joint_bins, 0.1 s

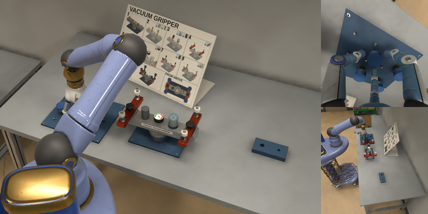R joints -127 -58 -116 116 -67 56 -10, 472 -31 53, 0 0 -100, 53 85 0, 51, tips 0 -33 147, 29 17 147, -29 17 147. Torso joints 568. Base. Camera -682 -165 1145, 72 -10 -68, -13 -99 1

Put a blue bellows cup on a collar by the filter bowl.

128 127 127 128 127 127 128 92 128 128 128 128 128 128 128 128 128 128 128 128 128
